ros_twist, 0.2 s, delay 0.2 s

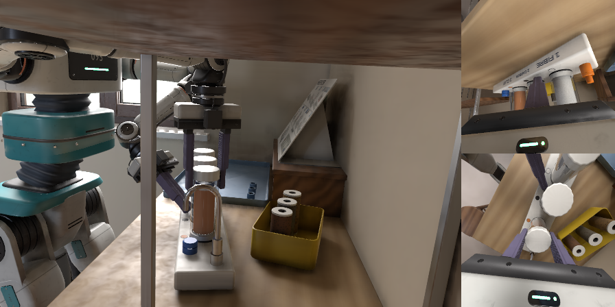R 498 -144 162, 0 0 -100, 82 57 0, 58. L 416 -31 57, 76 -24 -61, 30 95 -1, 0. Base. Camera 707 -806 381, -23 95 -21, 97 24 5

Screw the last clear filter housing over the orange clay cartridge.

right_twist: {linear: {x: -0.002, y: -0.004, z: -0.001}, angular: {x: 0.00, y: 0.00, z: -0.36}}
right_gripper: {position: 0.053}
left_twist: {linear: {x: 0.000, y: 0.000, z: 0.000}, angular: {x: 0.00, y: 0.00, z: 0.00}}
left_gripper: {position: 0.000}
cmd_vel: {linear: {x: 0.000, y: 0.000}, angular: {z: 0.00}}
